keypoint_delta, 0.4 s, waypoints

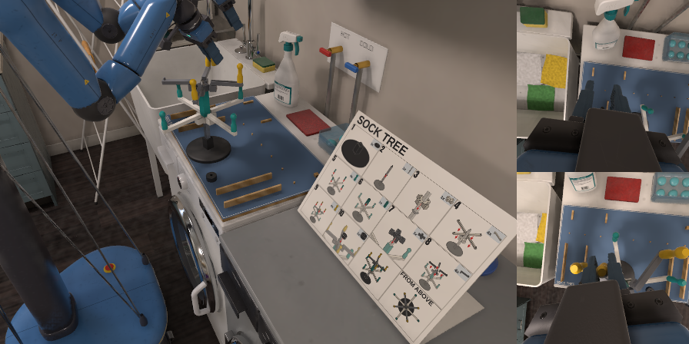R -125 434 1086, 40 86 33, 67 -2 -74, 19. L -73 396 1269, 42 89 19, 38 2 -92, 30. Base. Camera 1570, 0 62 79, 100 0 0

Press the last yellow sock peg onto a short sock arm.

R499499500512500486487501513 L499499500499500499499501499 B431501500
